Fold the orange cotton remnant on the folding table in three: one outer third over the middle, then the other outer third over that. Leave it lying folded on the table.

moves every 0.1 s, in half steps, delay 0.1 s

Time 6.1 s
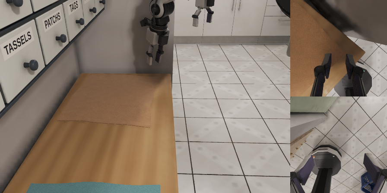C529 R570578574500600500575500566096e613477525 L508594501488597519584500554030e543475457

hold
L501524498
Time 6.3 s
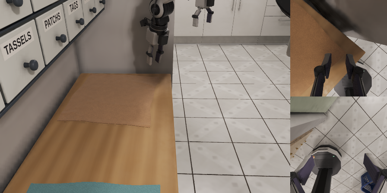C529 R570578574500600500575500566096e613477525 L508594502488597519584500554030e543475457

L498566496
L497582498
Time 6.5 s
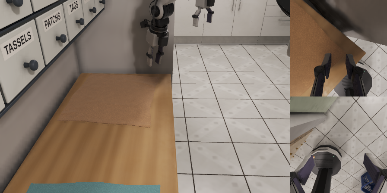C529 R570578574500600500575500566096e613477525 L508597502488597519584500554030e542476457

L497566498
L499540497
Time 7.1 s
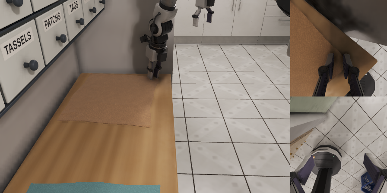C529 R570577574500600500575500566096e613477525 L507610502488597519584500554012e537488459

L488502489500500500495
L488502489
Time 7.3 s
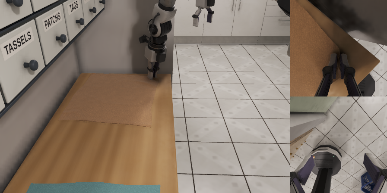C529 R570578574500600500575500566096e613477525 L506610501488597520584500554004e536489459

L492502490
hold
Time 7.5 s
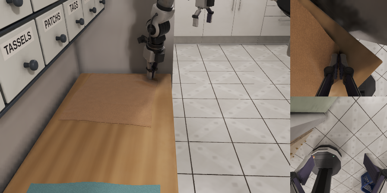C529 R570578574500600500575500566096e613477525 L505610500488597519584500554002e535489458

L500502493
hold
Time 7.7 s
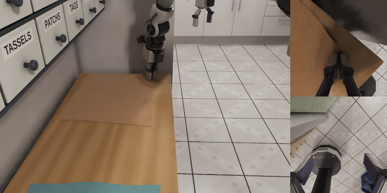C529 R570578574500600500575500566096e613477525 L504610500488597520584500554002e535489458

hold
L500498493
L496478485
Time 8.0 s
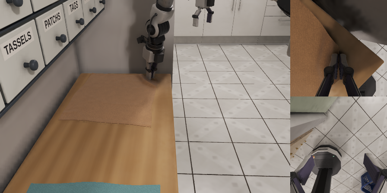C529 R570578574500600500575500566096e613477525 L504610500488597520584500554002e534488458

L488456475
L480444462494498501500
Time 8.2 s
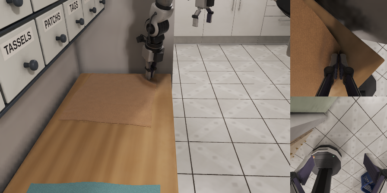C529 R570578574500600500575500566096e613477525 L503608498487597519584500554002e534487457

L474452449489498502500
L465474438486494503500
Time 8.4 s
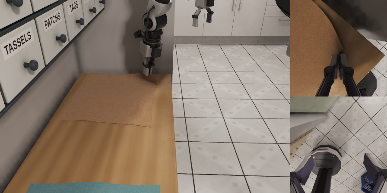C529 R570578574500600500575500566096e613477525 L501602495487598517584502554002e534482455

L458496433486488503500
L455508431488484504500
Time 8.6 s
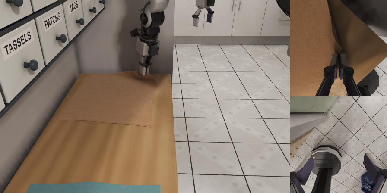C529 R570577574500600500575500566096e613477525 L497601488486598513583505556002e531478452

L455510431488484504500
L458510430487484505500
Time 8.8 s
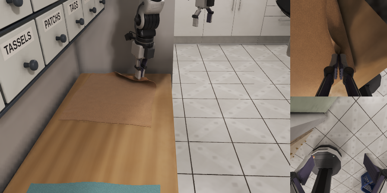C529 R570578574500600500575500566096e613477525 L493602482485598508580507560002e527478449

L459508429487484505500
L457506428487484505500
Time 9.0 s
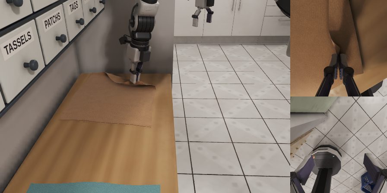C529 R570578574500600500575500566096e613477525 L488603475483599503576511564002e522478446

L456502429488484507500
L456500429488484507500
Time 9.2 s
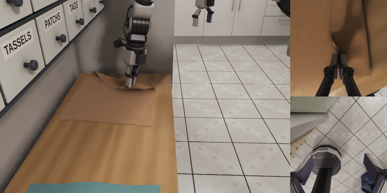C529 R570578574500600500575500566096e613477525 L484603468482598498573514567002e518479443

L455500431488484507500
L456500429487484508500
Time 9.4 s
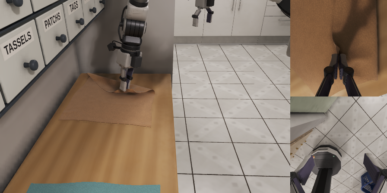C529 R570578574500600500575500566096e613477525 L479603461481598494569518570002e514479439

L463498434488482507500
L497492454493476503500
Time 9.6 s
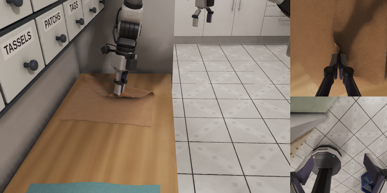C529 R570578574500600500575500566096e613477525 L475604454479597489565522573002e510479435

L535488480501472498500
L557488498503468495500
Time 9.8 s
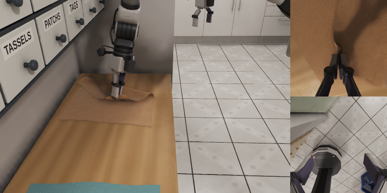C529 R569578574500600500575500566096e613477525 L475603450480597486558523578002e508479432

L561490503506468492500
L559498506506468492500
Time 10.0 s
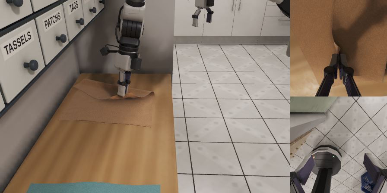C529 R570578574500600500575500566096e613477525 L481602451483598486549521585002e510476433

L554506510506468492500
L552514513506468492500
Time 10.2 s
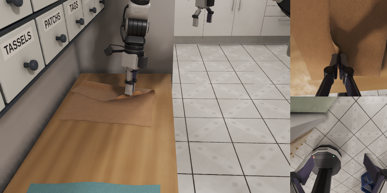C529 R570578574500600500575500566096e613477525 L487602452487598486540518590002e513475435

L551520517506468492500
L546522524504470491500
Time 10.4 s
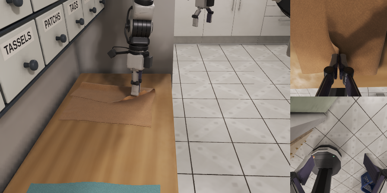C529 R570578574500600500575500566096e613477525 L492603453491599486530516594002e515476438

L538520526504474491500
L527516511502480489500
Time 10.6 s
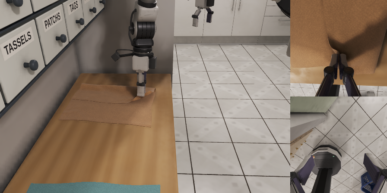C529 R570578574500600500575500566096e612477525 L496606456496599486521514597002e517477441

L516512491502488489500
L505506486502494494500
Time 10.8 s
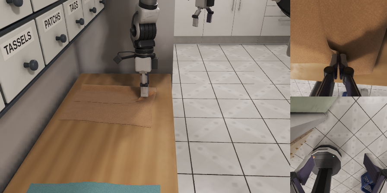C529 R570578574500600500575500566096e613477525 L499607457500599487515513598002e518479443

hold
hold
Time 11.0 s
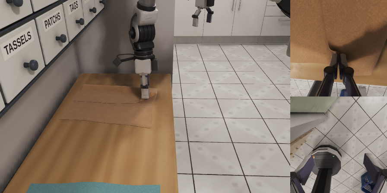C529 R570578574500600500575500566096e613477525 L499608456502599488514512598002e516480441

hold
L503500499
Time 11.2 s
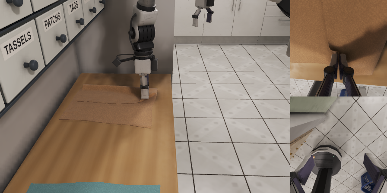C529 R570578574500600500575500566096e613477525 L499608455502599487514512598002e516480441

hold
L502498494500500500522
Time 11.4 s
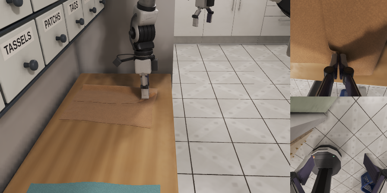C529 R570578574500600500575500566096e613477525 L499608456502599487514512598002e516480441

L505494486
L511494469
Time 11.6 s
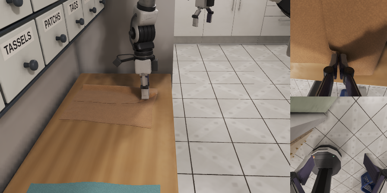C529 R570578574500600500575500566096e613477525 L499608455502599487514512598008e516480441

L519496447
L520478441500500500512
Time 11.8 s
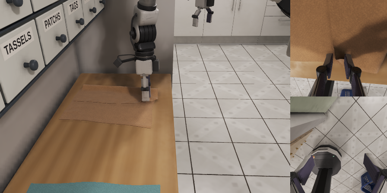C529 R570578574500600500575500566096e613477525 L500608452502599487514512598025e515479440

L515444452
L507434461502492501495
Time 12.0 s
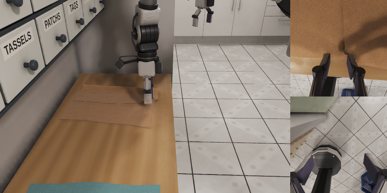C529 R570578574500600500575500566096e613477525 L502605446502599488514512598036e514476437

L500458457503478502500
L496484449504468501500
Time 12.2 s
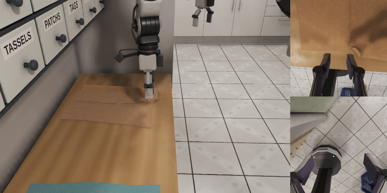C529 R570578574500600500575500566096e613477525 L503598442502599489510511599030e513469432

L494494445506464502500
L494494445506462502500
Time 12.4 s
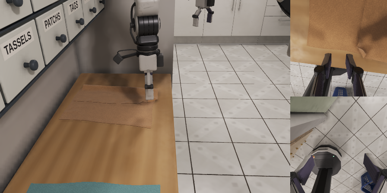C529 R570578574500600500575500566096e613477525 L502597437503600491499509600030e510467425

L495494446505464503500
L497494447505464503500
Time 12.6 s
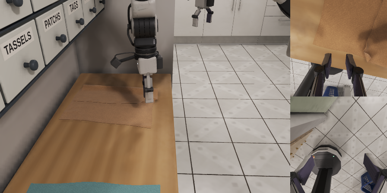C529 R569578574500600500575500566096e613477525 L501597432503600494485506599030e505466417

L498494446505464503500
L497494450505464503500
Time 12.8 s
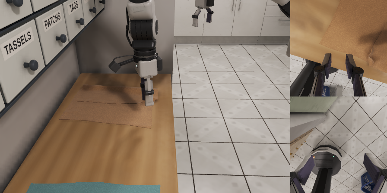C529 R570578574500600500575500566096e613477525 L500596427503600497473504596030e501466408

L497496454505468503500
L500496468503478502500
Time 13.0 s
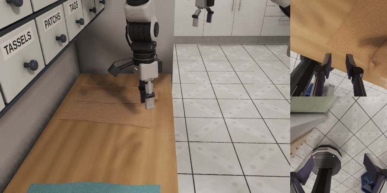C529 R570578574500600500575500566096e613477525 L500596422502600499461501592030e497467397

L501498484502490501500
hold
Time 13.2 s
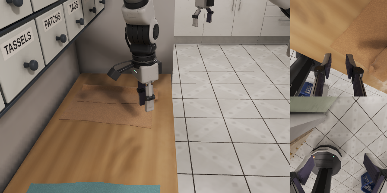C529 R569577573500600500575500566096e613477525 L499596419502600501455500589030e494468389

hold
hold
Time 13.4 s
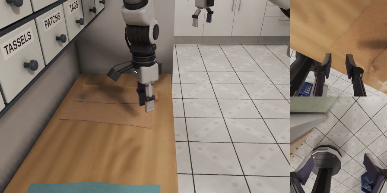C529 R570578574500600500575500566096e612477525 L499596419502600501455500589030e494469388

hold
hold
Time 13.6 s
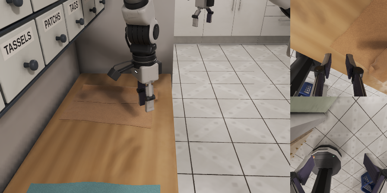C529 R570578574500600500575500566096e613477525 L499596419502600501455500589030e494469388

L505498496
L508496496
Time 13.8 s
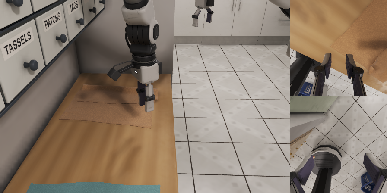C529 R570578574500600500575500566096e612477525 L499596419502600501455500589030e494469388

hold
hold
